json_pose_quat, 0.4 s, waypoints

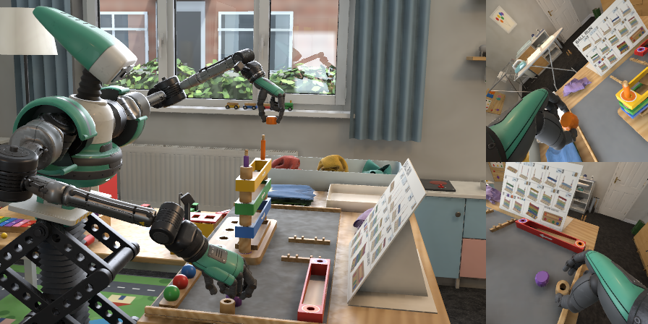R 537 -430 65, -2 44 -90, 100 5 0, 46, tips 15 17 124, 24 78 126, 6 77 125, -10 40 66, -22 40 59. L 544 332 337, 0 0 -100, -98 18 0, 20, tips 15 -22 124, 15 -69 125, 6 -44 67, -10 -42 59, -21 -40 54. Base. Camera 731 -1541 549, -14 97 -19, 99 15 1
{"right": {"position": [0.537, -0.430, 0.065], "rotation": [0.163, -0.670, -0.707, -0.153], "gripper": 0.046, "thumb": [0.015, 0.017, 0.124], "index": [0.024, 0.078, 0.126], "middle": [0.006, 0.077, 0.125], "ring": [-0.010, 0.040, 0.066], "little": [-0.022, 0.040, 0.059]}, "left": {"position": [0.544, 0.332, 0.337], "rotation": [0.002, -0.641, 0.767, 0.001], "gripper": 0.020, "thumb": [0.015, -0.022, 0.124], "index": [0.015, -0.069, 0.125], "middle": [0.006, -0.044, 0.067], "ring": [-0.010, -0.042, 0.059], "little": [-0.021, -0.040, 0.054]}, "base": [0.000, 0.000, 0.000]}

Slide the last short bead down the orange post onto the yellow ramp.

{"right": {"position": [0.536, -0.432, 0.032], "rotation": [0.149, -0.676, -0.707, -0.144], "thumb": [0.016, 0.017, 0.124], "little": [-0.021, 0.040, 0.059]}, "left": {"gripper": 0.004, "thumb": [0.015, -0.027, 0.123], "index": [0.016, -0.064, 0.124]}}
